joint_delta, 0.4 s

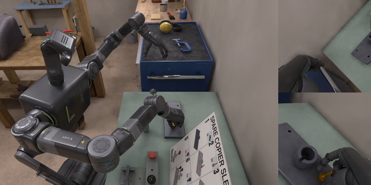R joints 103 6 -92 81 -115 61 -125, 569 129 856, -1 6 -100, 87 49 2, 6, tips 2 33 124, 30 63 125, 7 45 70, -10 42 61, -22 41 55. L joints 27 93 25 113 94 -93 25, 393 430 1058, 0 0 -100, -100 0 0, 96, tips 15 12 123, 21 -106 124, 4 -106 125, -13 -107 122, -28 -104 102. Torso joints 173. Base. Camera 644 -535 1617, -27 72 -64, 95 31 -6

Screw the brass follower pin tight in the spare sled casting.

R500500500500500500500494t510514498i494486496m500500499r500500499l500500500 B500500500
